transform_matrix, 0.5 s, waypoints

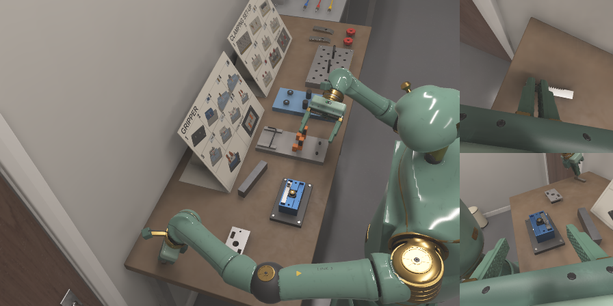R 369 -235 176, 17 91 -38, 98 -18 1, 90. L 722 245 37, 46 8 -88, 18 -98 0, 7. Base. Camera 244 732 1219, 27 -59 -76, -94 -33 -7
right matrix: 0.061 0.984 0.166 0.369 0.373 -0.177 0.911 -0.235 0.926 0.006 -0.378 0.176; gripper: 0.090
left matrix: 0.868 0.178 0.464 0.722 0.157 -0.984 0.084 0.245 0.471 0.000 -0.882 0.037; gripper: 0.007
base: 0.000 0.000 0.000

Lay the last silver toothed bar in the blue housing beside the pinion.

left matrix: 0.868 0.175 0.465 0.712 0.155 -0.984 0.083 0.236 0.473 0.000 -0.881 0.116; gripper: 0.000
